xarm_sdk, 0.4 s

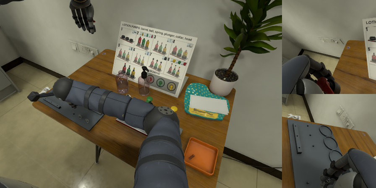R 435 248 79, -2 8 -100, 76 65 4, 0, tips 15 39 124, 24 53 126, 6 51 125, -10 41 59, -21 41 53. L 652 235 331, 0 0 -100, -71 -70 0, 21, tips 15 -28 124, 21 -65 126, 4 -62 125, -13 -57 121, -28 -60 109. Base. Camera 136 -197 604, 64 27 -72, 37 -93 -1
right.set_servo_cartesian([434.7, 248.0, 78.9, 177.7, -4.4, 130.7])
right.set_gripper_position(0)
right.move_thumb(15.0, 38.8, 123.9)
right.move_index(24.1, 53.1, 126.1)
right.move_middle(5.9, 50.8, 125.1)
right.move_ring(-9.8, 41.3, 58.6)
right.move_little(-21.3, 40.8, 53.2)
left.set_servo_cartesian([651.7, 234.8, 331.1, 179.8, 0.0, -45.6])
left.set_gripper_position(186)
left.move_thumb(14.5, -27.7, 124.3)
left.move_index(21.0, -65.1, 125.6)
left.move_middle(4.0, -62.2, 125.0)
left.move_ring(-12.6, -57.1, 121.4)
left.move_little(-27.7, -59.6, 109.2)
base.move(0.0, 0.0, 0.0)

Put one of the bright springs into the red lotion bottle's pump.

right.set_servo_cartesian([464.8, 168.3, 131.5, 187.6, -5.5, 125.3])
right.move_thumb(16.0, 46.3, 121.9)
right.move_index(22.0, 46.6, 123.1)
right.move_middle(5.9, 50.0, 124.7)
right.move_ring(-9.7, 42.4, 57.0)
right.move_little(-21.3, 40.8, 52.2)
left.set_servo_cartesian([651.9, 234.1, 331.3, 179.8, 0.1, -45.6])
left.set_gripper_position(50)
left.move_thumb(17.7, -47.7, 118.3)
left.move_index(20.5, -47.2, 119.3)
left.move_middle(4.3, -59.1, 123.9)
left.move_ring(-12.6, -57.6, 121.4)
left.move_little(-27.6, -59.7, 109.2)
base.move(-0.1, 0.0, 0.0)
